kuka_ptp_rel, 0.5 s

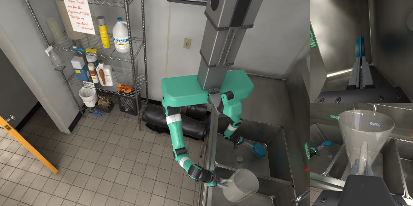R joints -6 40 98 -128 105 140, 449 31 1081, 20 78 -59, 97 -25 0, 13. L joints -82 -30 37 147 79 86, 85 534 694, 42 86 -29, -13 -26 -96, 4. Torso joints 285. Base. Camera 728 -422 2222, -63 10 -77, 16 99 0

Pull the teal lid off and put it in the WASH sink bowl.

R: GRIP(0.0)
L: PTP_REL {A1 0.13, A2 1.08, A3 -2.24, A4 -0.21, A5 -0.53, A6 0.58}
L: GRIP(0.0)
